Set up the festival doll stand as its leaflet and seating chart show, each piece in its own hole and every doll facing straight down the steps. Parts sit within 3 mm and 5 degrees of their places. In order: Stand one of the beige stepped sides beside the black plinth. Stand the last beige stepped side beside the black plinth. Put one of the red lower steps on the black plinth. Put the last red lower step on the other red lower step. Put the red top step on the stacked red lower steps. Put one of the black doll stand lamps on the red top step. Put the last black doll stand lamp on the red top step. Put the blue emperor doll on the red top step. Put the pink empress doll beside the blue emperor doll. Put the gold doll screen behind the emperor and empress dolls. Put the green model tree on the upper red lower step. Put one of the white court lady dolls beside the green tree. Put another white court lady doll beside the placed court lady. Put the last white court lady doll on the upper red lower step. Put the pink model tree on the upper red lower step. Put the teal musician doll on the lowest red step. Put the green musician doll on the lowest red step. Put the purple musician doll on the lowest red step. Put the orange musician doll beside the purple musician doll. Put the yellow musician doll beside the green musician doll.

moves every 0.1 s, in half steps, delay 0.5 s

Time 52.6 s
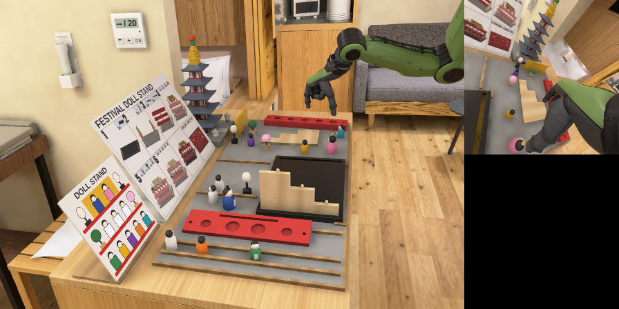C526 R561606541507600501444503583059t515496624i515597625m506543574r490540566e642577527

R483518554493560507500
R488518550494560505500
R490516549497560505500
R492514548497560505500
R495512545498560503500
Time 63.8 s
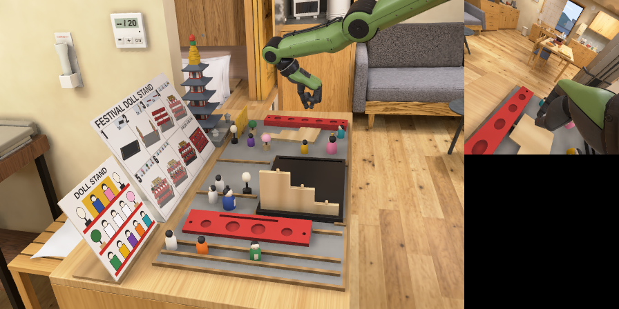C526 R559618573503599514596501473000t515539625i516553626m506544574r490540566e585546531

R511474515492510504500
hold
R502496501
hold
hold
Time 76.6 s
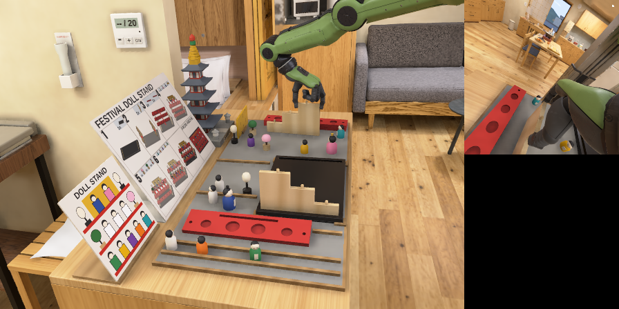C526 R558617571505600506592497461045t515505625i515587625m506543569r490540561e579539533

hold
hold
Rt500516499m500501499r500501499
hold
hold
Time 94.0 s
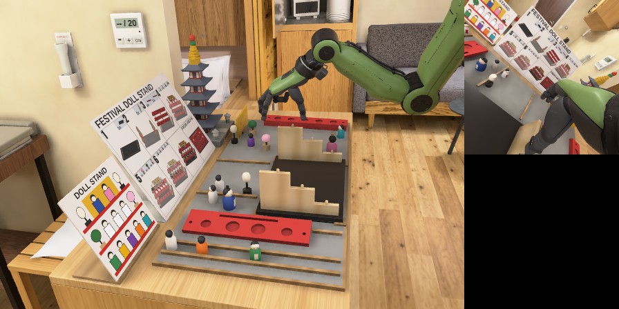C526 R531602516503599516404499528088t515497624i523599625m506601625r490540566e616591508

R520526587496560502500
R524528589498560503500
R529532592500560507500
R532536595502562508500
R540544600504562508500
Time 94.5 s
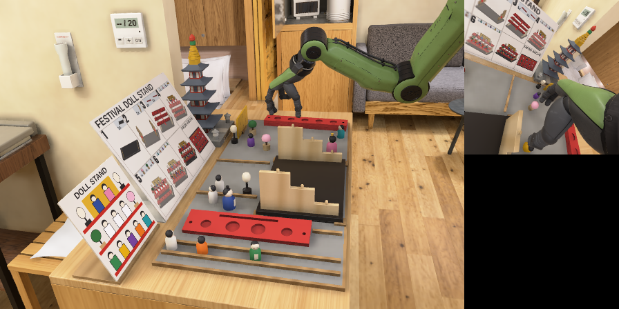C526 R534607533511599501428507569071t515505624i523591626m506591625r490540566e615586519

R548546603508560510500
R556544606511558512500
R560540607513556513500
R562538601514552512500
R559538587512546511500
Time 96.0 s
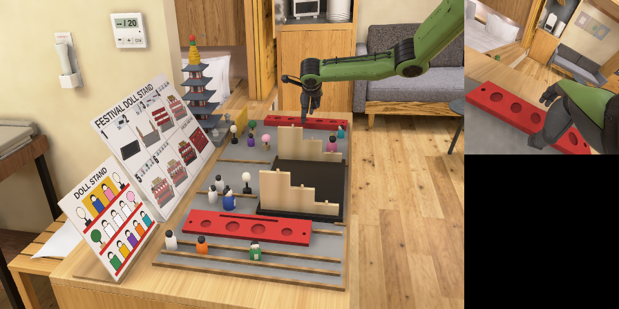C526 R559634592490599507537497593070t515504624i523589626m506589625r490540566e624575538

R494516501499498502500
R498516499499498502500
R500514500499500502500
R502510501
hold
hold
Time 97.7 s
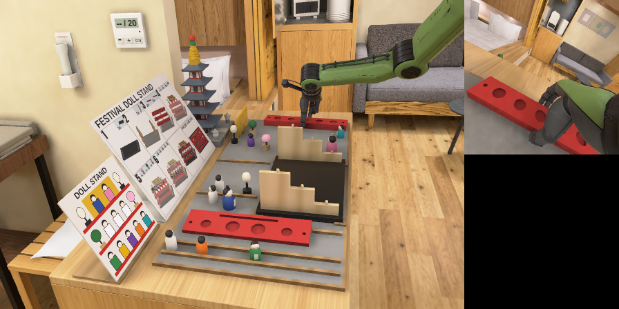C526 R558639592488599505536499593056t516512624i523583626m506581625r490540566e622576537

Rt502523496i499489498m500488497r500500498
Rt503538490i499483497m499481495r500500497
Rt504541487i498480496m499480494
R498486496502500501500t504542487i498478496m499479494r500500497
R493462493504502501500r500500497
R476436481507492505500t503541487
R456420465509476508500r500501497
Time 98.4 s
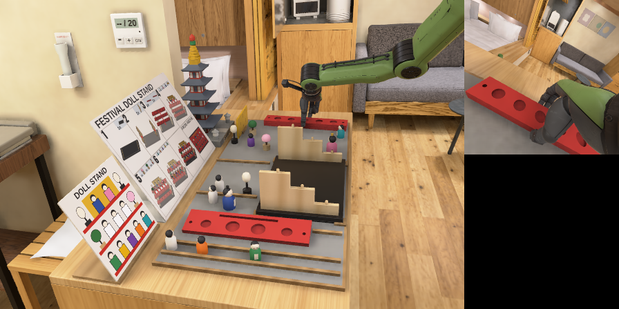C526 R558639592488599505536499593050t515514624i523578625m506579625r490540565e622576537

R445416450511460512500
R441418438511452512500
R448422428511450512500t503542486i499479495m500480494r500501498
R454422422513452513500
R462424413513452513500
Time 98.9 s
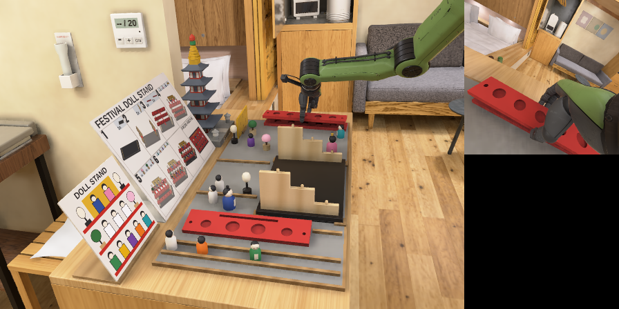C526 R555630590486599508532497595048t515515624i523578626m505577625r490540560e625575539

R470430406511452512500r500501499
R481436400512452511500
R496444396512452508500
R513456390511454505500
R525470386508454503500
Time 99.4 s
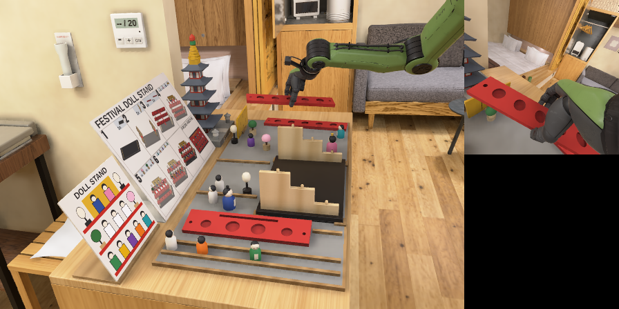C526 R541609573471595510492487599048t515515624i524578625m506578625r490542557e633574542

R537490387507454500500
R547512389505456493500
R556534398502462489500
R562554414500468483500
R568570430499476480500
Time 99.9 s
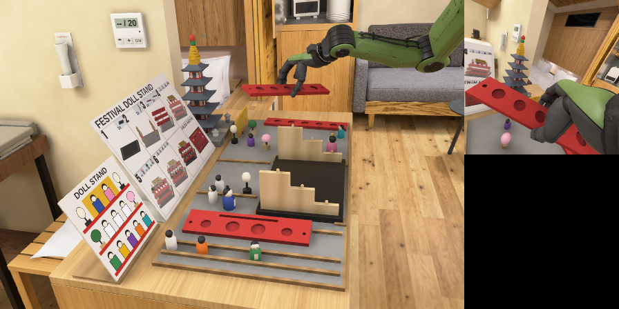C526 R540593547461592506454475585048t515515624i524577625m506578625r490543556e641574542

R574582442497482476500
R577584448495486475500
R572582455495488475500
R560572461496490478500
R550556466497492483500
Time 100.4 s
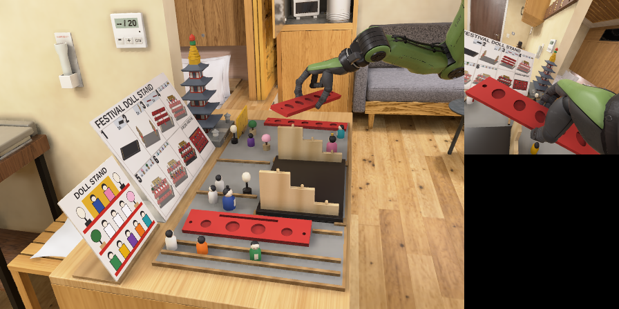C526 R551598523467594497428476565048t515515624i524577625m506578625r490543556e653579535

R534536475498494489500
R518518488
hold
hold
R499498497500500500500
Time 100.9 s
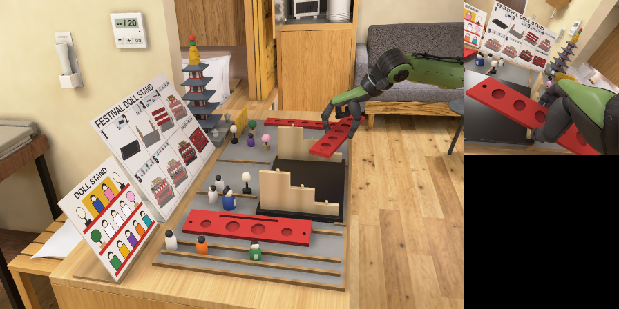C526 R571619510489599491416496555048t515515624i524577625m506578625r490543556e670584520

R499498497 B500500505
B500500518
R498500499 B500500536
B500500553
R497500498t505542486 B500500564
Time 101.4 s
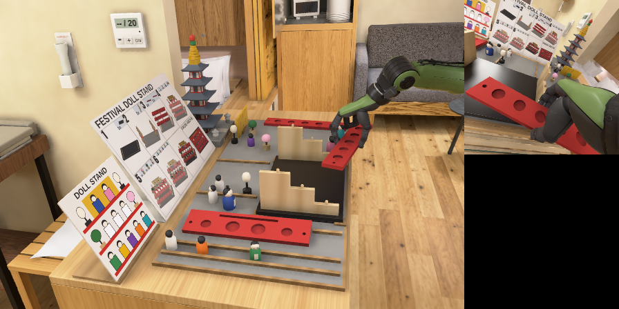C526 R575623508493599490415499553048t515515624i524577625m506578625r490543556e671584518

B500500567
B500500562
B500500552
B500500536
B500500517
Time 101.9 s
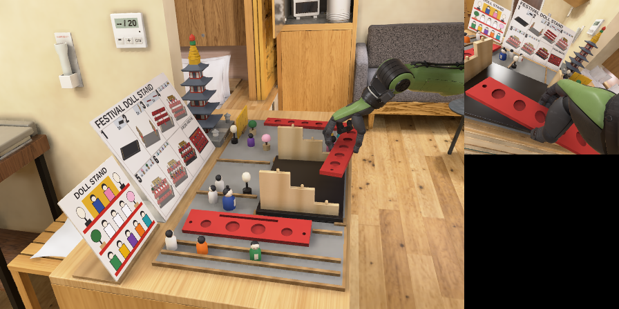C526 R566623496494599489409499541048t515515624i524577625m506578625r490543556e660584519

R502500501
hold
hold
hold
hold
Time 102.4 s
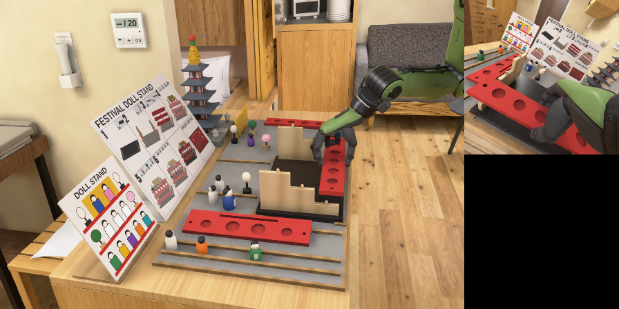C526 R558623481496599488403499525048t515515624i524578625m506578625r490543556e647585518

hold
R500506500e500508500
R500518500e500518500
R500524500e500526500
R501516498e500518500
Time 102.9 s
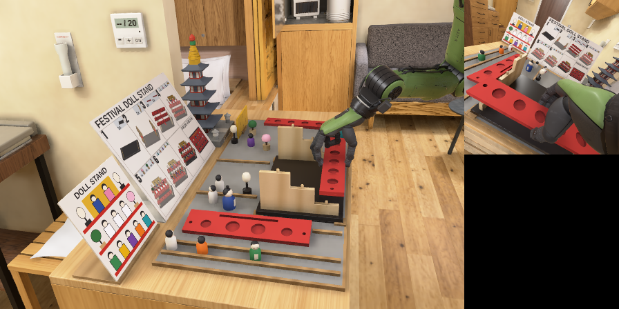C526 R558623481496599488403499526048t515515624i524578625m506578625r490543556e648584519

hold
hold
R500500500
R497502501
R493502503
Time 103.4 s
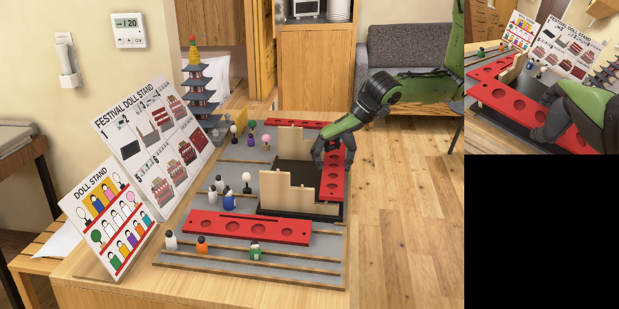C526 R558626481496599488403499526048t515515624i524578625m506578625r490543556e648588519

R491504506
R491504506502502501500
R493502507
R497502505
R499502502
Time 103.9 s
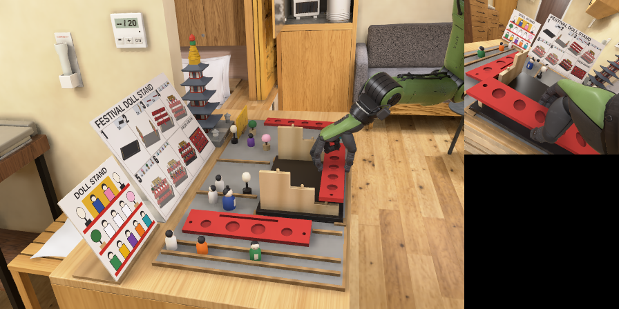C526 R558627481496599488403499526048t515515624i524578625m506578625r490543556e648588519

R500504500
R500504500
R500504500
R500504500
R501506498500500500500
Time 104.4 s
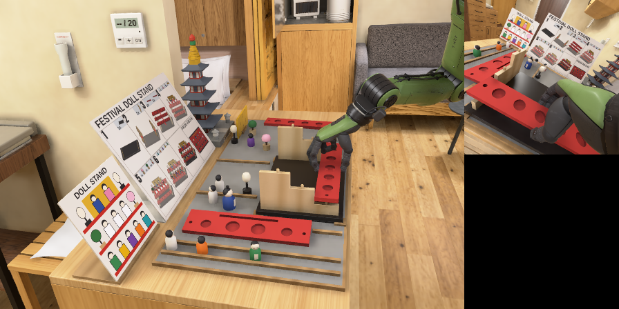C526 R556628483495599489404498527048t515515624i524578625m506578625r490543556e646588520

R501508498
R501510498498500499500
R500512500
R500510500
hold
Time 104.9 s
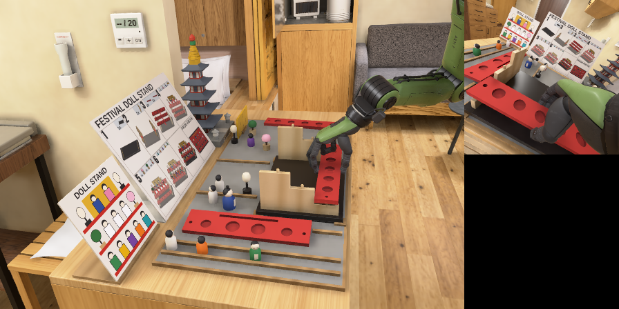C526 R556629483496599488404499526048t515515624i524578625m506578625r490543556e646588519

hold
hold
hold
hold
Rt502524495i498488498m500488497
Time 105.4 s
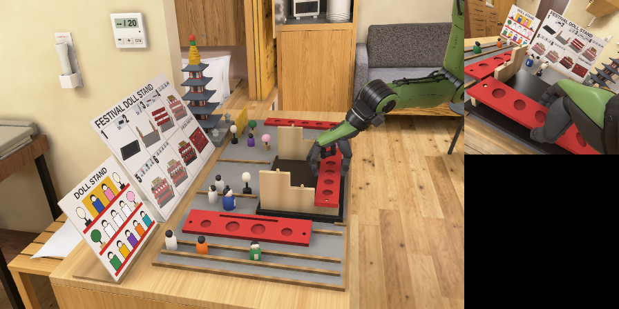C526 R556631483496599488404499526048t515515624i524578625m506578625r490543556e647589518

Rt500502500i500499500m500499500
Rt500499500i500501500m500501500
Rt500498500i501502500m500502500
Rt500497500i500503500m500503500
Rt500492500i500507500m500507500r500499502
Rt500490500i500510500m500510500r500499505
Rt500494500i500506500m500506500r500497506
Rr500498506
Rt500501500r500499505
R498496499
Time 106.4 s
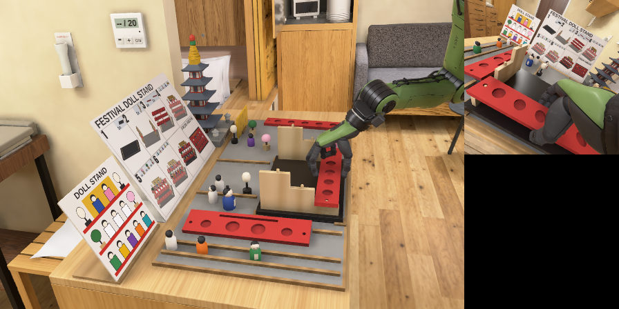C526 R556631483496599488404499526058t515510625i524583626m506583625r490543557e647589518

R500490500t500501500
R500478500502500501500
R500462500502500504500
R498458499
R501476498
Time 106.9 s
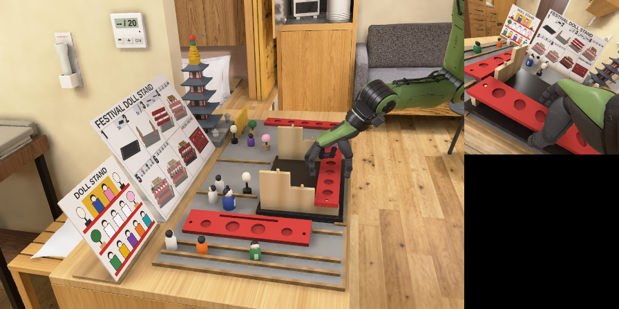C526 R556631483496599488404499527070t515504625i524589626m506589625r490540565e647589518

hold
R500500500
hold
hold
R500498500
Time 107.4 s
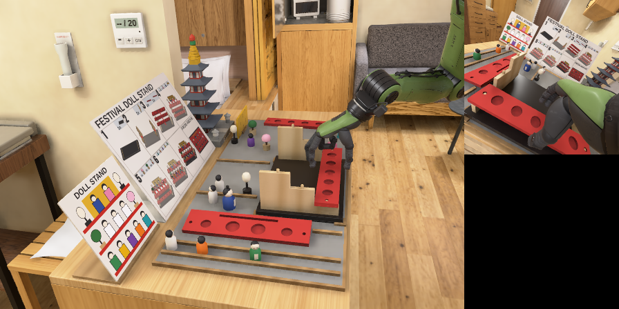C526 R556624483494599489404497527069t515505624i524589626m506589625r490540566e645588521

R500490500e500492500
R500476500e500476500
R500466500e501464498
R500466500e501466498
R500478500e500478500
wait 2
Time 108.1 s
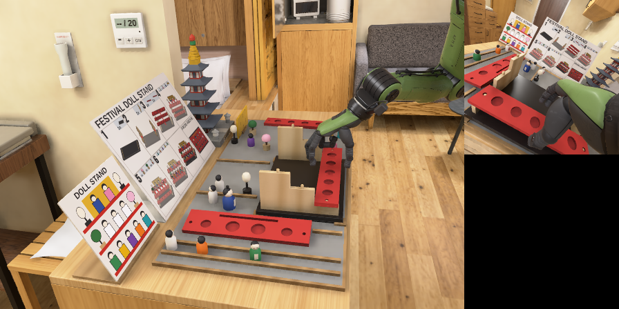C526 R556622483494599489404497527069t515505624i524589626m506589625r490540566e645585521

hold
hold
B500500499
B500500490
B500500473
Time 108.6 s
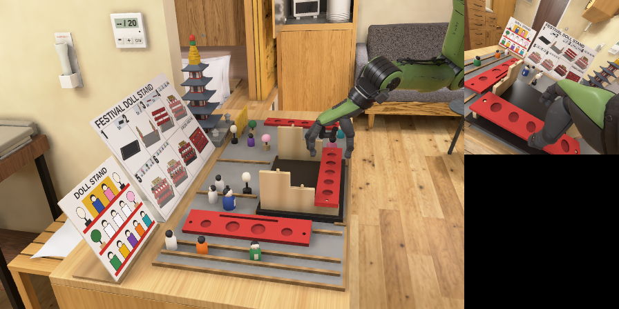C526 R556617483494599489404497527069t515505624i524589626m506589625r490540566e645580521

R502498501500500500500 B500500454
B500500441
B500500436
R502500501 B500500440
B500500451
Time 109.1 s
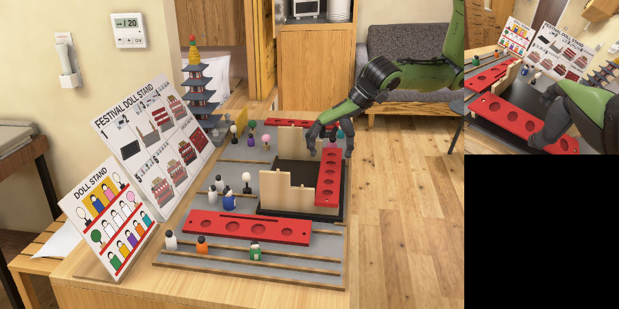C526 R557617484494599489404497528069t515505624i524589626m506589625r490540566e646580521

R498500499 B500500468
hold
R497500498
hold
hold
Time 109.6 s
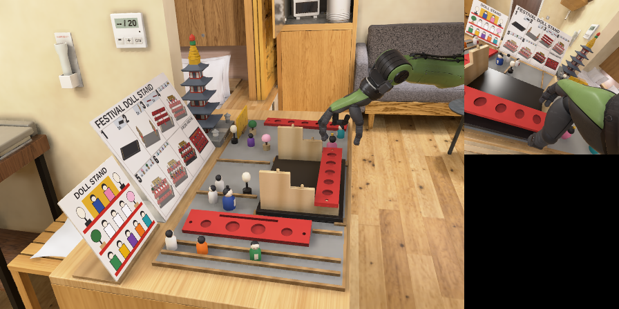C526 R568617504492599491412497547069t515505624i524589626m506589625r490540566e662580522

hold
hold
R492482509500506500500m500501500
R479466520502514501500
R455464544504522505500
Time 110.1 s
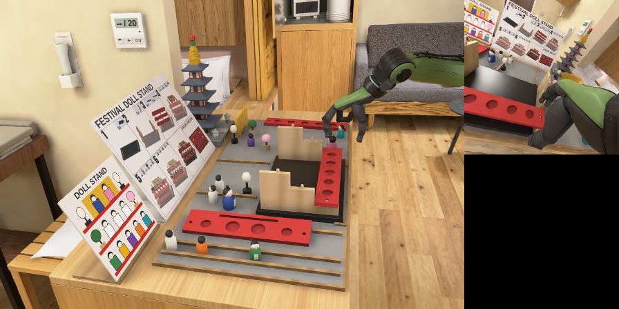C526 R570617507491599491414497550069t515505624i524589626m506589625r490540566e667581521

R434472568504530508500
R421476587504534508500
R421476594504536508500
R428482601504538508500
R437492610503542507500
